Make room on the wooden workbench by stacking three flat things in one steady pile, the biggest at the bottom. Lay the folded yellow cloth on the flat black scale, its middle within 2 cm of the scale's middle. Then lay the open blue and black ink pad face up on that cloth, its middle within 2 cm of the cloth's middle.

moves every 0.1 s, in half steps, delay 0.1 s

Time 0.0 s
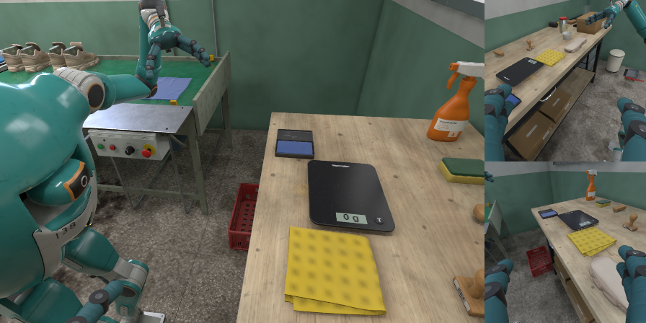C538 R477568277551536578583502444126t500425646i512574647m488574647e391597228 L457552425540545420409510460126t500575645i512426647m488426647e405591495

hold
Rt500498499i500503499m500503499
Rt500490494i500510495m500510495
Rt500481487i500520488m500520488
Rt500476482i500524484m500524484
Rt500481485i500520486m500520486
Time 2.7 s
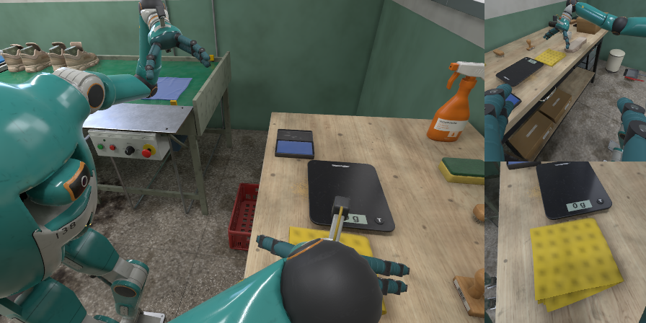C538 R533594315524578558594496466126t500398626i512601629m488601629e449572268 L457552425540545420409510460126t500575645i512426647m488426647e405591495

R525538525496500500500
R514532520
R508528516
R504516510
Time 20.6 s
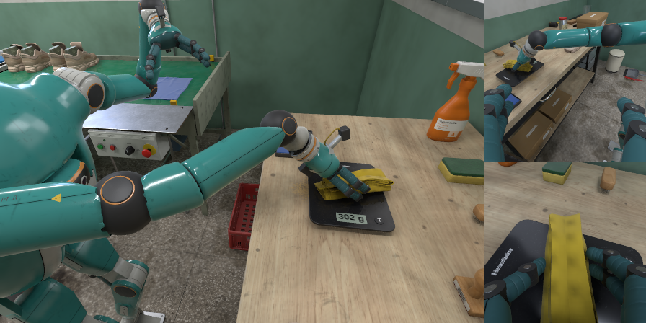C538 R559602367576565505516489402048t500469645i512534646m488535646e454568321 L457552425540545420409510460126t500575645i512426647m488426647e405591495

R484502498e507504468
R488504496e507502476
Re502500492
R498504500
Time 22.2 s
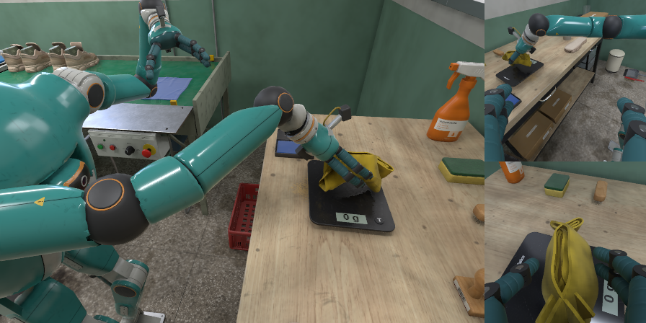C538 R554586364576565508515494401084t500450645i512549647m488552646e457562307 L457552425540545420409510460126t500575645i512426647m488426647e405591495

R429484450t500475497i500524497m500523496
R421486448t500479496i500520495m500520494
R415484448m500513495
R415484448t500493497i500507497
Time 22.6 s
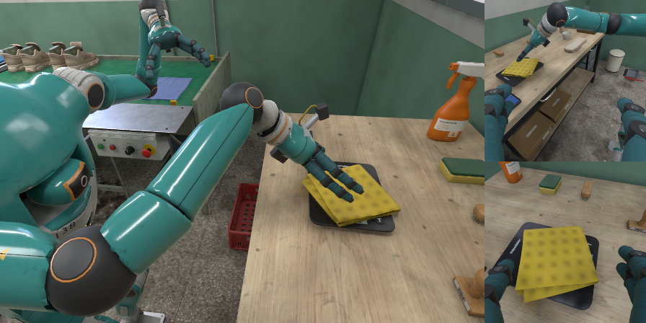C538 R538582354576565508515494401126t500421643i512578644m488579643e455565285 L457552425540545420409510460126t500575645i512426647m488426647e405591495

R419486448t500495498e482512430
R425486450t500497498
R431486450t500499499
R437484453t500501500
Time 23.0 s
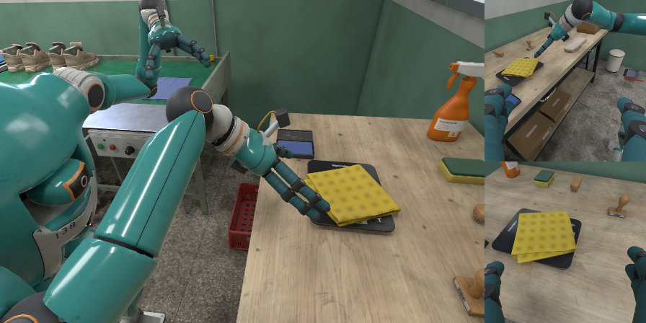C538 R519577341576565508515494401126t500415640i512582642m488582642e451567270 L457552425540545420409510460126t500575645i512426647m488426647e405591495

R441486455
R447488459
R453488463
R457488467
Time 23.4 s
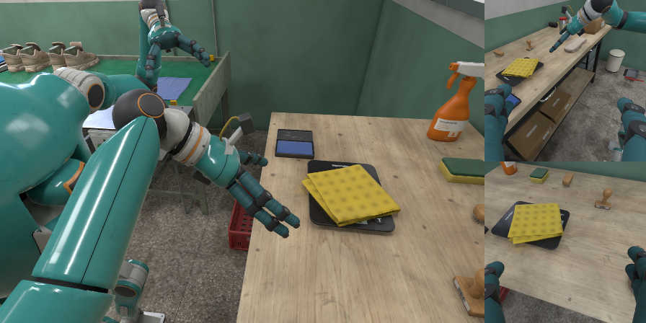C538 R508575333576565508515494401126t500416640i512582642m488582642e446566260 L457552425540545420409510460126t500575645i512426647m488426647e405591495

R461488471500500502500
R466492477
R472494481
R484496490
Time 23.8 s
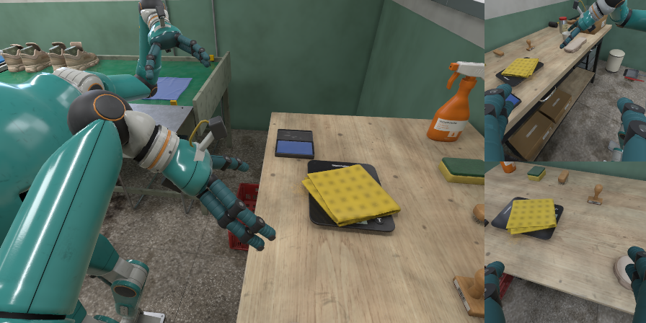C538 R499572326575565508516494401126t500416640i512582642m488582642e442565254 L457552425540545420409510460126t500575645i512426647m488426647e405591495

hold
R500500500
hold
L502502500t500496500i500504500m500504500
L514508498502494502500t500488500i500512500m500512500
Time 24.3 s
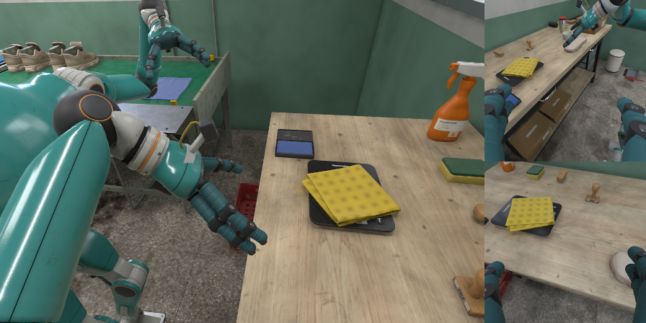C538 R498572326575565508515494401126t500416640i512582642m488582642e442564254 L457552425540545420409510460126t500575645i512426647m488426647e405591495

L528516495504486504500t500488500i500512500m500512500
L542524491504480504500t500490500i500511500m500511500
L552528487506476506500t500493500i500504500m500504500
L560532487508472508500t500494500i500504500m500504500
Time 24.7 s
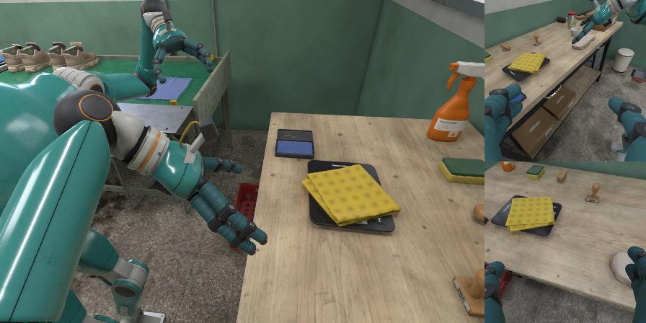C538 R498572326575565508515494401126t500416640i512582642m488582642e442564254 L465556424547548426414508450105t500562646i512440647m488440647e404588496

L570538490508468508500t500495500i500504500m500504500
L576542490508466508500t500501500
L576542486508466508500t500500499i500503500m500503500
L576544484508466506500t500503500i500501500m500501500
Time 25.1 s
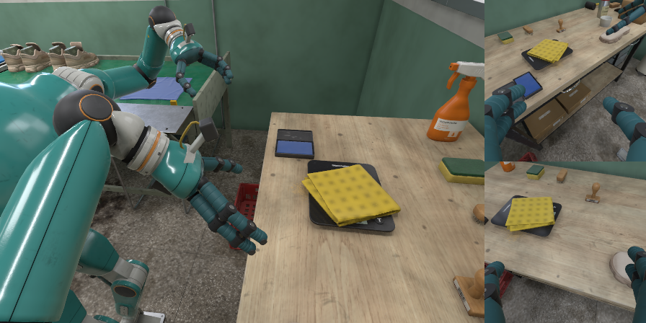C538 R498572326575565508515494401126t500416640i512582642m488582642e442564254 L481565421559556442427506432097t500558646i512443647m488443647e407578497

L576544484508466506500t500495500i500504500m500504500
L574542482508464508500t500498500i500501500m500501500
L572540480508466508500t500494500i500504500m500504500e540362481
L564534481506470506500t500500499i500499500m500499500e535352467
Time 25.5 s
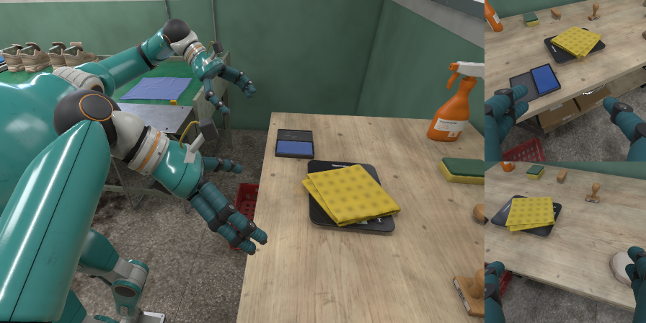C538 R498572326575565508515494401126t500416640i512582642m488582642e442564254 L498575418568563462447507416092t500556646i512446647m488446647e415554496

L556530489506474506500t500501500e529346447
L554526493506474506500e532348425
L560534491506472506500e548366401
L564544489506472506500
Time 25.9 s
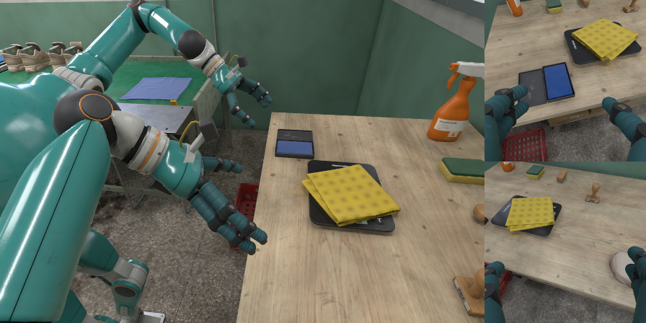C538 R498572326575565508515494401126t500416640i512582642m488582642e442564254 L512583416570569483467510406094t500556646i512445647m488445647e424522479

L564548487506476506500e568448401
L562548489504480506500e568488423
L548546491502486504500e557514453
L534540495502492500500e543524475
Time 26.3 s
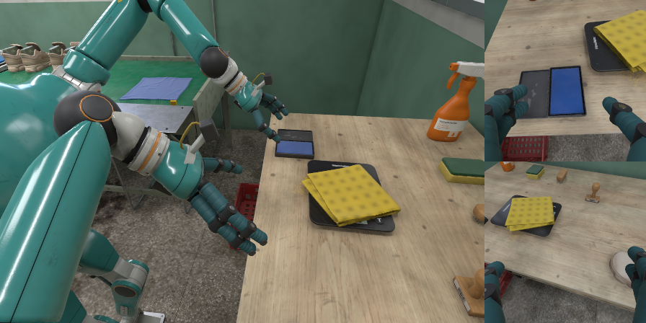C538 R498572326575565508515494401126t500416640i512582642m488582642e442564254 L524593414569572495480512403094t500556646i512445647m488445647e438517462

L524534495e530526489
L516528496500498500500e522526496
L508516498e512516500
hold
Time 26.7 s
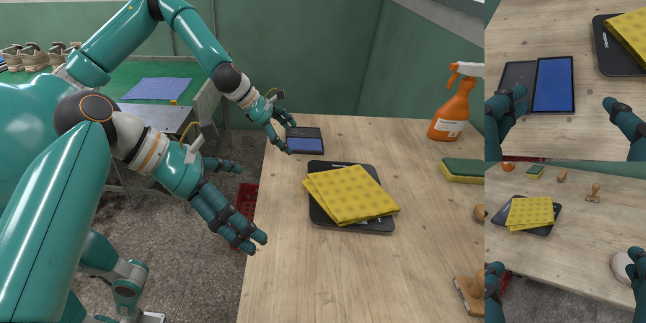C538 R498572326575565508515494401126t500416640i512582642m488582642e442564254 L529600413569573498483512402094t500556646i512445647m488445647e443521461

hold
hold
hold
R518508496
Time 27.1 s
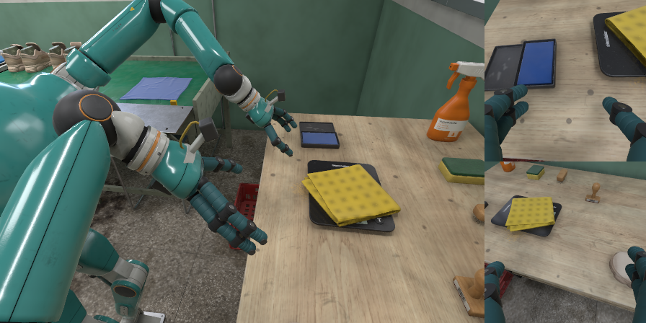C538 R498572326575565508515494401126t500416640i512582642m488582642e442564254 L529600413569573497483512402094t500556646i512445647m488445647e443521461

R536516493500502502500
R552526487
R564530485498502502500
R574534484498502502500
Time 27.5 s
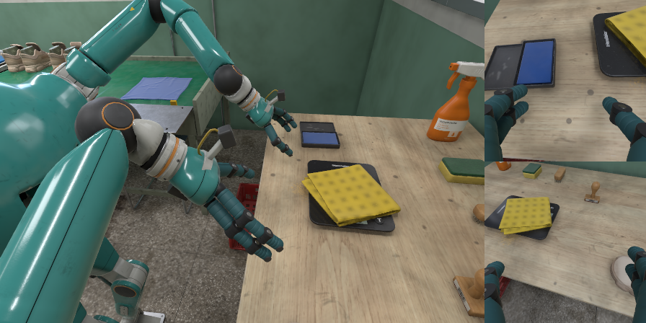C538 R507576324574567507514494401126t500416640i512582642m488582642e442567255 L529600413569573497483512402094t500556646i512445647m488445647e443521461

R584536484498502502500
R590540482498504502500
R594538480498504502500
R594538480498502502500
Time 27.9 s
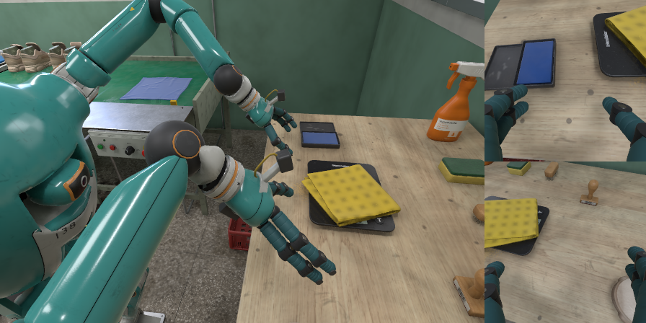C538 R526585320573569504512493401126t500416640i512582642m488582642e445570260 L529600413569573498483512402094t500556646i512445647m488445647e443521461

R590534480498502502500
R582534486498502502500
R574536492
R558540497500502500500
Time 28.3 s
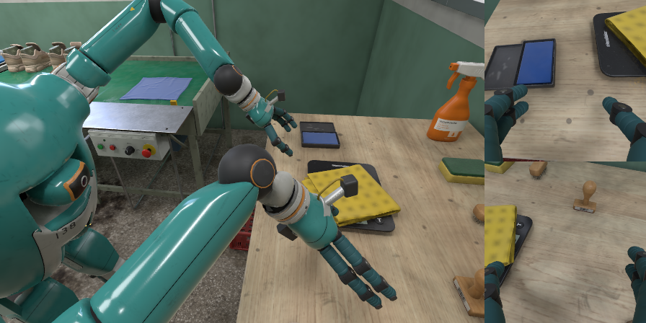C538 R547594316571571502511491401126t500416640i512582642m488582642e450571269 L529600413569573498483512402094t500556646i512445647m488445647e443521461

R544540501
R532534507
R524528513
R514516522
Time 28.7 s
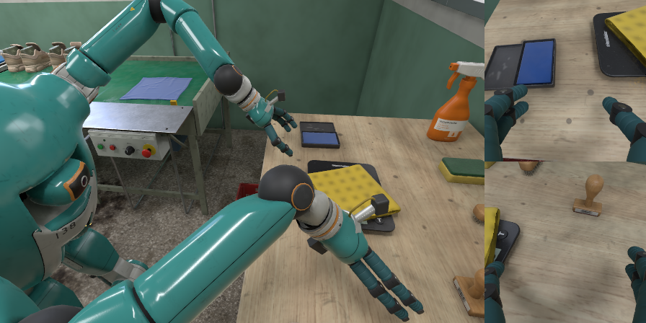C538 R555602317571571501510492401126t500416640i512582642m488582642e452573276 L529600413569573498483512402094t500556646i512445647m488445647e443521461

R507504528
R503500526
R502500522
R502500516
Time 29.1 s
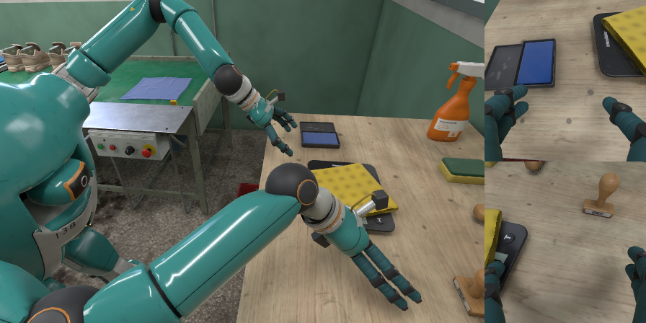C538 R556603322571570501510492401126t500416640i512582642m488582642e454573281 L529600413569573497483512402094t500556646i512445647m488445647e443521461

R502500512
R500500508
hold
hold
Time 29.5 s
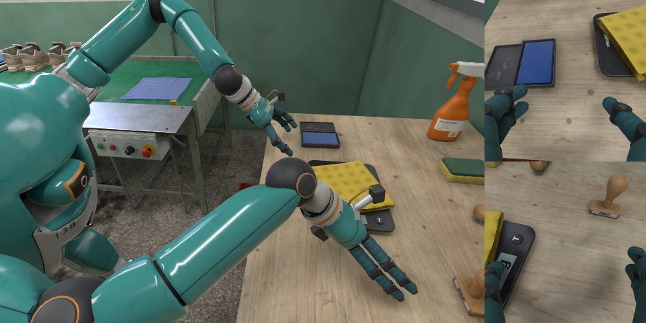C538 R556603324571570501510492401126t500416640i512582642m488582642e454572282 L529600413569573497483512402094t500556646i512445647m488445647e443521461

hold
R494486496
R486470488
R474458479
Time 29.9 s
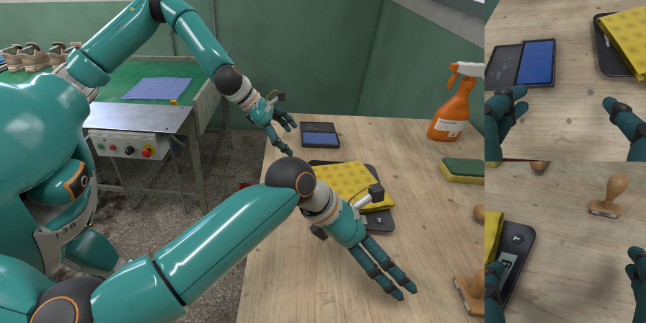C538 R555599323571570501510491401126t500416640i512582642m488582642e454571280 L529600413569573497483512402094t500556646i512445647m488445647e443521461

R463454473e487492456 L500498502
R445456471502498502500e479498442 L500494512498504498500
R427460468504498502500 L497490524496508496500
R417462466504498500500 L493486534494510496500
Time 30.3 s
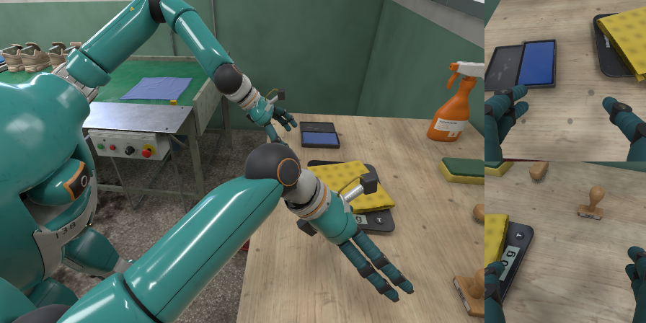C538 R545591318571570503511493401126t500416640i512582642m488582642e449570267 L529600415569572495481512402094t500556646i512445647m488445647e441523465

R415462466504498500500 L495482538492512496500
R415466466504496502500 L499482544490514494500
R419468468506496504500 L501482548490514494500
R425468468 L499482548490514494500
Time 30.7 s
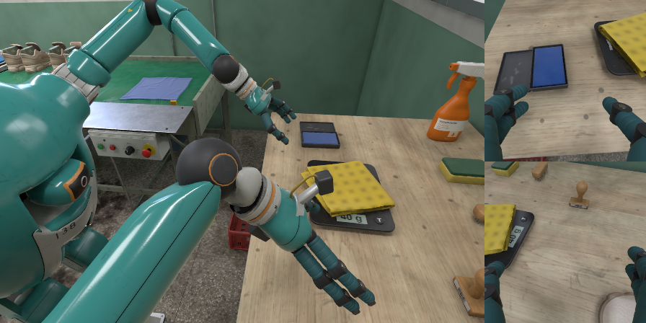C538 R526583310571570506513496401126t500416640i512582642m488582642e440568251 L528596423571568484472507404094t500556646i512445647m488445647e432527477

R433470471504498502500 L497482544490514494500
R441476475504498502500 L495484542492512494500
R444480479504498502500 L495484536494510494500
R452484481 L497488532494510496500
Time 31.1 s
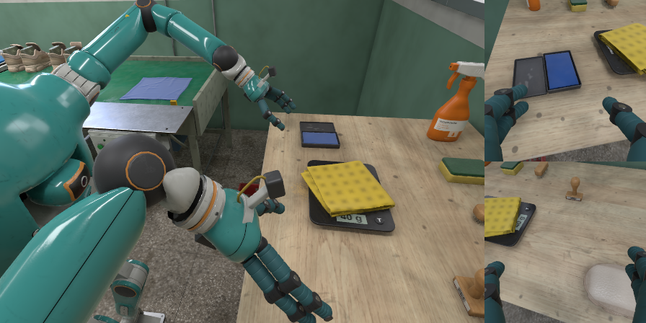C538 R512577305570570510515499401126t500416640i512582642m488582642e431566242 L528591433572563473463502407094t500556646i512445647m488445647e423534487

R464488485 L497492526496508498500
R482494492 L500496514
L500498504
R500500500
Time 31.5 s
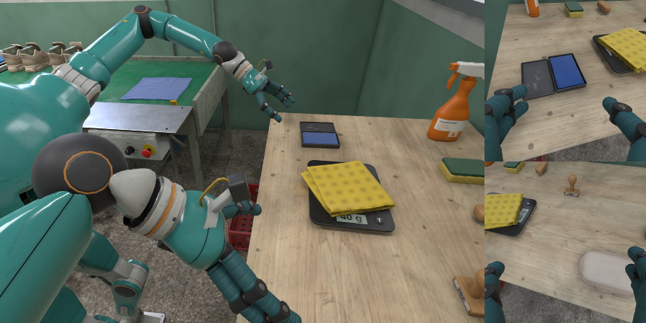C538 R505574302570571510515499401126t500416640i512582642m488582642e428565239 L527590437572562468459500409094t500556646i512445647m488445647e420537489

hold
hold
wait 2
L500500502
L500500506
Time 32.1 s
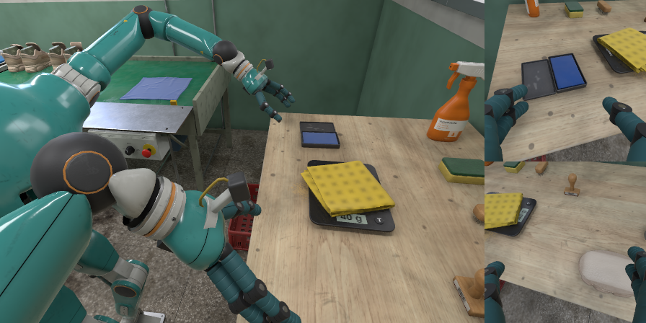C538 R505574302570571510515499401126t500416640i512582642m488582642e428564239 L527590437572562468459500409094t500556646i512445647m488445647e420537489

L502498510500498500500
L502498512500496500500
L500498514502494500500
L500498518502494500500
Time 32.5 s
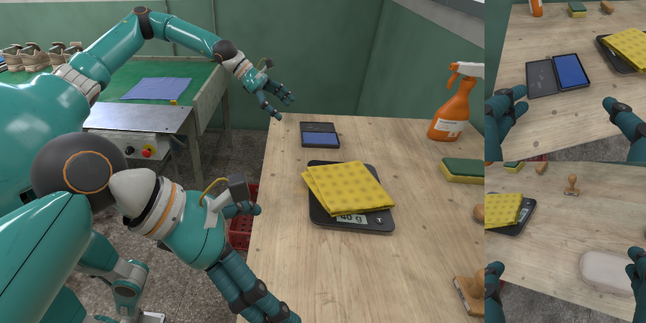C538 R505574302570571510515499401126t500416640i512582642m488582642e428564239 L527589440573562471462501407094t500556646i512445647m488445647e419538490

L500498520502494500500
L500498520502494502500
L500500520500494502500e496514508
L502502520500492502500e496516510
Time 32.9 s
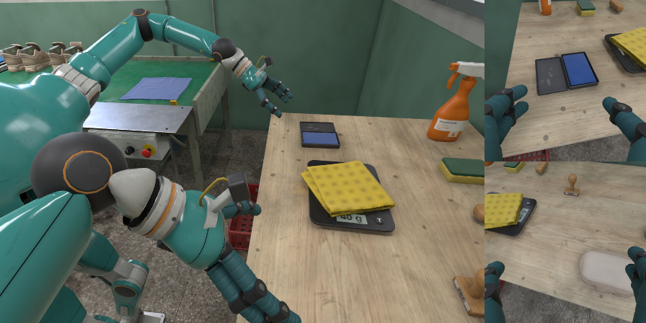C538 R505574302570571510515499401126t500416640i512582642m488582642e428565239 L527589445573563474466501406094t500556646i512445647m488445647e418541492

L502502516502492502500e500520508
L502504512502492502500e502520506
L502508510500492502500e502522506
L506506506500494502500e508524504
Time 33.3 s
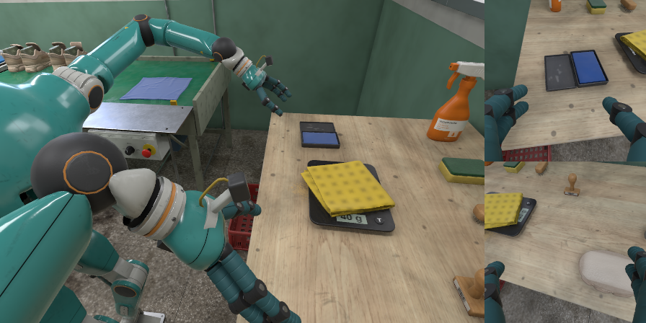C538 R505574302570571510515499401126t500416640i512582642m488582642e428564239 L528591448574564480472501404094t500556646i512445647m488445647e418546493

L506508500500494504500e512524502
L506508494500494504500
L508508490502496504500
L508506484e520524496
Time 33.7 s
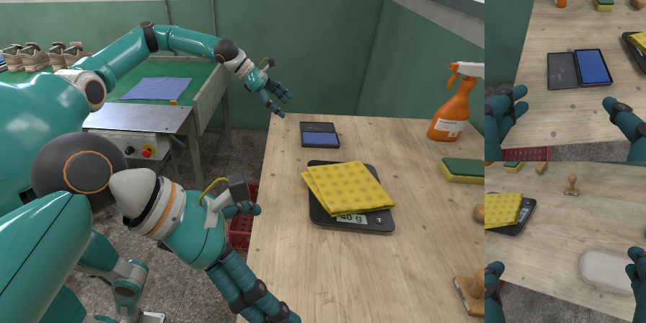C538 R505574302570571510515499401126t500416640i512582642m488582642e428564239 L529592446572567482476501403094t500556646i512445647m488445647e421551493

L510504480502498502500e520514494
L511504476502498502500e526512491
L511502472502498502500e526512491
L511498472e528512489
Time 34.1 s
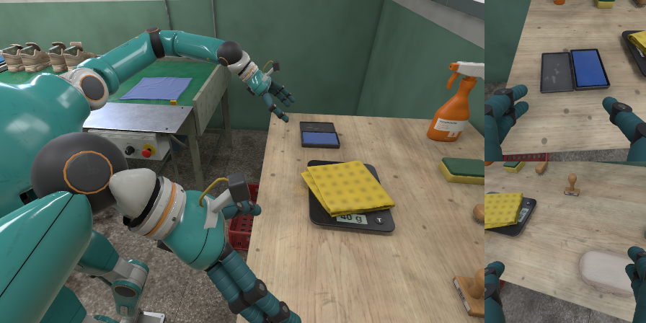C538 R505574302570571510515499401126t500416640i512582642m488582642e428564239 L531593442572568484477502403094t500556646i512445647m488445647e427554491

L511496470504500500500e526508489
L511496470e528506487
L511494470504502500500e524504489
L509492474506502500500e522500488
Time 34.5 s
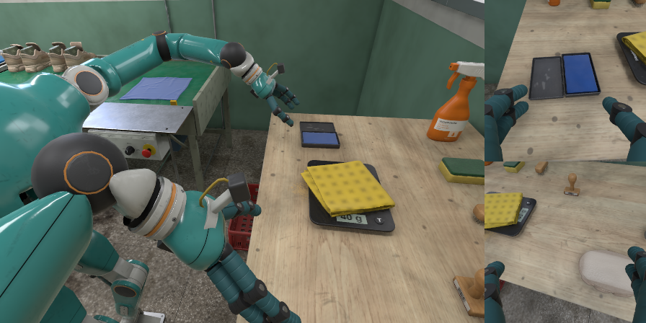C538 R505574302570571510515499401126t500416640i512582642m488582642e428565239 L534592434572568486476505403094t500556646i512445647m488445647e432556489

L507492476e520500488
L507492476504500500500e520500488
L506492482e516496490
L504494484502500500500e510498494
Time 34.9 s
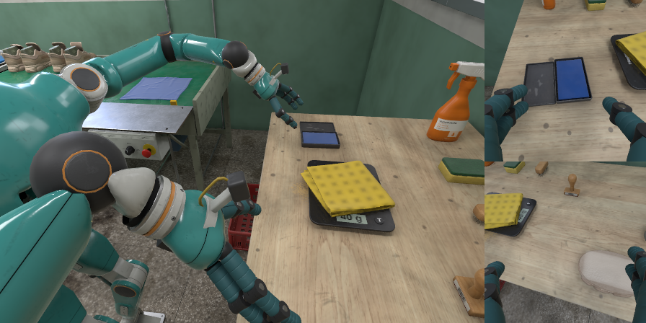C538 R505575302570571510515499401126t500416640i512582642m488582642e428565239 L535591430571569488476508403094t500556646i512445647m488445647e437556486

L502494490502500498500e506498496
L502496492e506500496
hold
hold
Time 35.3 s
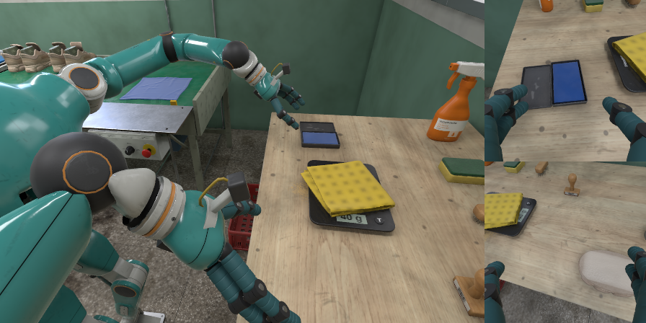C538 R505574302570571510515499401126t500416640i512582642m488582642e428564239 L536589429572568489476509403094t500556646i512445647m488445647e438555485

R500500500
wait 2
L514510494502496502500
L528520489504492504500
L540528483504490506500
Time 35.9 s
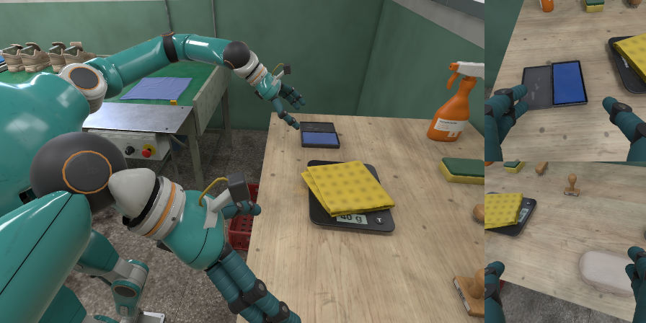C538 R505574302570571510515499401126t500416640i512582642m488582642e428564239 L538591428571569491478510403094t500556646i512445647m488445647e442559483

L548534481504486506500
L548538483504488504500
L544540485504490502500
L536540493
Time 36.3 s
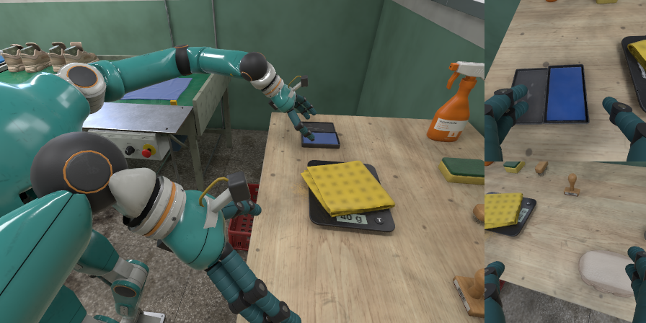C538 R505574302570571510515499401126t500416640i512582642m488582642e428564239 L548599425569572499486512402094t500556646i512445647m488445647e453566473

L528536499
L520528502
L514520500
L508512500
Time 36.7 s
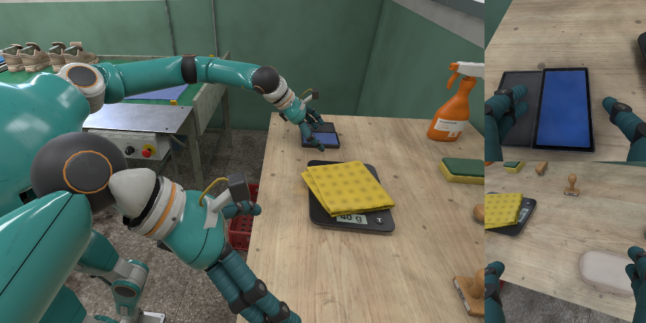C538 R505574302570571510515499401126t500416640i512582642m488582642e428564239 L554606424569573500488512402094t500556646i512445647m488445647e455570470

hold
hold
Lt500491500i500508500m500508500
Lt500487500i500511500m500511500
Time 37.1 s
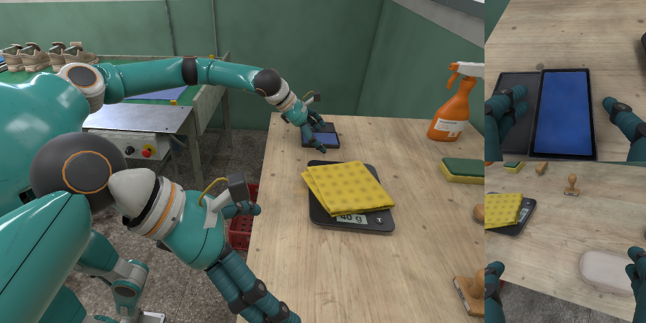C538 R505574302570571510515499401126t500416640i512582642m488582642e428564239 L554607424569572500487512401088t500553646i512448647m488448647e455570470

Li500511500m500511500
Li500512500m500512500
Lt500496500i500505500m500505500
Lt500496500i500505500m500499500
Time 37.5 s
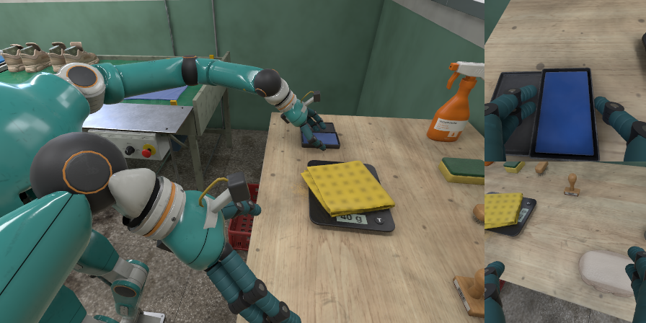C538 R505574302570571510515499401126t500416640i512582642m488582642e428564239 L554607424569572500488512402069t500544646i512460647m488456647e455570470

Lt500502500m500503500
Lt500494500i500508499m500510499
Lt500486498i500514498m500518498
Lt500482498i500514498m500519498
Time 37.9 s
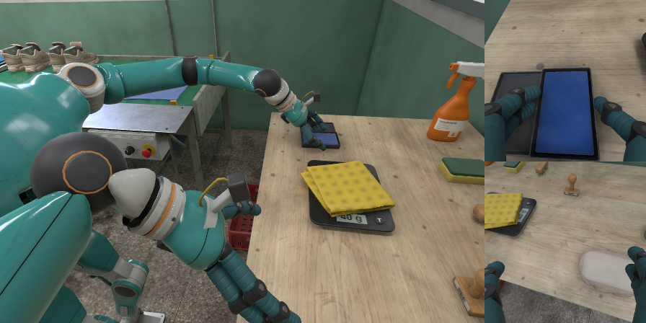C538 R505574302570571510515499401126t500416640i512582642m488582642e428564239 L554607424569572500487513402064t500543646i512466646m488457646e455570470

L502500500t500478496i500516497m500523497
L502498500t500481496i500510498m500522497
L500488500t500487498i500503500m500519498
L500474496t500492499i500496501m500516499
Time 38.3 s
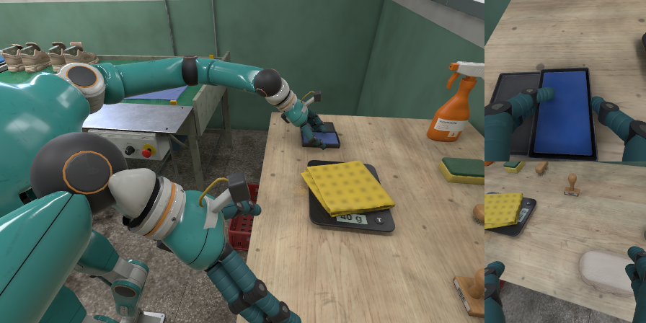C538 R505574302570571510515499401126t500416640i512582642m488582642e428564239 L554606424569573501488513402054t500540645i512480644m488456647e456570470

L502458492t500496500i500493502m500515499
L500448492t500497500i500493502m500513500
L500446492t500498500i500494501m500511499
L500452492i500495501
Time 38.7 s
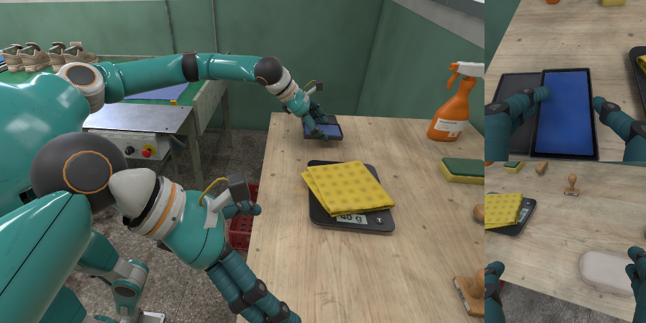C538 R505574302570571510515499401126t500416640i512582642m488582642e428564239 L555594422569572500487512402061t500543646i512472646m488458647e457566469

L500466492t500495500i500498500m500510499
L500484496t500491499i500501500m500511499
Lt500489499i500503499m500512499
Lt500488499i500504499m500513499
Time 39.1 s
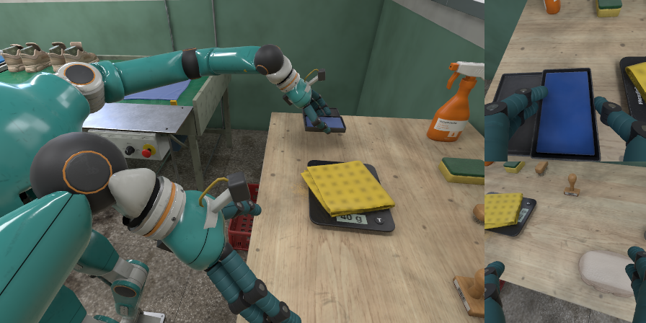C538 R505574302570571510515499401126t500416640i512582642m488582642e428564239 L555591421569572500488512402060t500543645i512472646m488458647e458564468

Lt500490499
L500500486500498500500t500492499i500501500m500513499
L501498460500494500500i500499501m500512499
L503496436502492500500t500494500i500498501
L508494416502490500500i500498501m500511499
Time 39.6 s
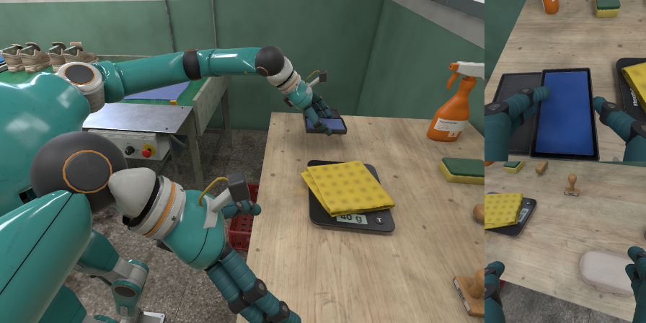C538 R505574302570571510515499401126t500416640i512582642m488582642e428564239 L555591416569572502490512401059t500542645i512473646m488458647e462565462

L506492404500488500500t500495500i500498500
L502492396500486500500m500510499
L498494392500486500500t500493500m500511499
L498492390500486500500t500492499i500501500
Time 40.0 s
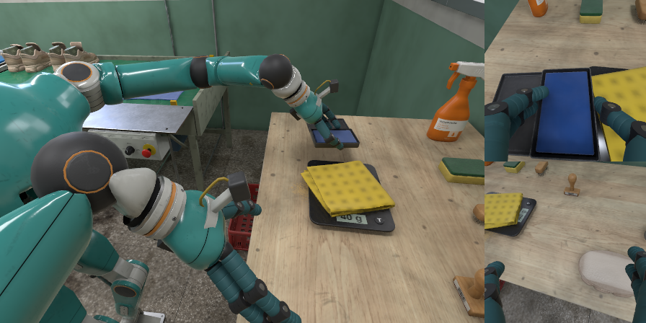C538 R505574302570571510515499401126t500416640i512582642m488582642e428564239 L556590394568573509500513401061t500543646i512471646m488458647e471565443

L500490394500486500500t500491499m500512499
L502488400500488500500i500502500
L502494408500490498500
L502504418500490498500t500493500
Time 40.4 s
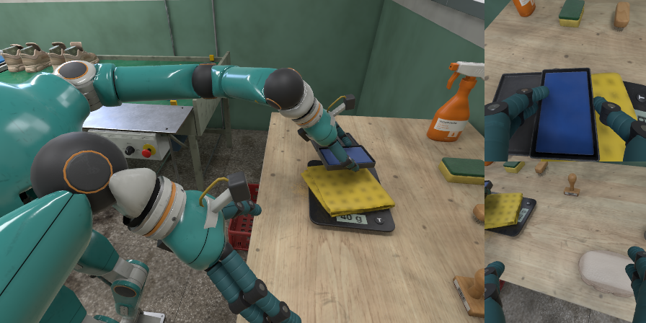C538 R505574302570571510515499401126t500416640i512582642m488582642e428564239 L556587371567573516510512401060t500542645i512473646m488458647e476562419

L503520436500492500500i500499500m500511499
L503534460500496500500t500494500
L502538482500498500500i500498500
L500534496i500499500
